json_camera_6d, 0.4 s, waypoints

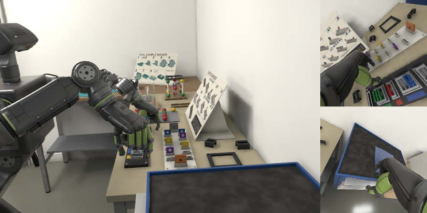R -65 116 719, 6 95 30, 94 4 -33, 36, tips 15 12 124, 15 81 125, 7 44 74, -10 40 66, -21 39 60. L -42 97 1291, 5 95 29, -100 6 0, 25, tips 16 -19 124, 15 -75 126, 6 -43 74, -10 -41 65, -21 -39 60. Base. Camera 558, -6 -95 -29
{"right": {"position": [-0.065, 0.116, 0.719], "rotation": [0.331, -0.300, 0.895, 0.942, 0.044, -0.333], "gripper": 0.036, "thumb": [0.015, 0.012, 0.124], "index": [0.015, 0.081, 0.125], "middle": [0.007, 0.044, 0.074], "ring": [-0.010, 0.040, 0.066], "little": [-0.021, 0.039, 0.060]}, "left": {"position": [-0.042, 0.097, 1.291], "rotation": [0.019, 0.293, -0.956, -0.998, 0.058, -0.002], "gripper": 0.025, "thumb": [0.016, -0.019, 0.124], "index": [0.015, -0.075, 0.126], "middle": [0.006, -0.043, 0.074], "ring": [-0.010, -0.041, 0.065], "little": [-0.021, -0.039, 0.060]}, "base": [0.000, 0.000, 0.000]}

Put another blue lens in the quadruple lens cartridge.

{"right": {"position": [-0.065, 0.116, 0.719], "rotation": [0.331, -0.300, 0.895, 0.942, 0.044, -0.334], "gripper": 0.036, "thumb": [0.015, 0.012, 0.124], "index": [0.015, 0.081, 0.125], "middle": [0.007, 0.044, 0.074], "ring": [-0.010, 0.041, 0.066], "little": [-0.021, 0.039, 0.060]}, "left": {"position": [0.027, 0.078, 1.369], "rotation": [0.020, 0.294, -0.956, -0.998, 0.062, -0.002], "gripper": 0.025, "thumb": [0.015, -0.019, 0.124], "index": [0.015, -0.075, 0.126], "middle": [0.006, -0.043, 0.074], "ring": [-0.010, -0.040, 0.066], "little": [-0.021, -0.039, 0.060]}, "base": [0.000, 0.000, -0.001]}
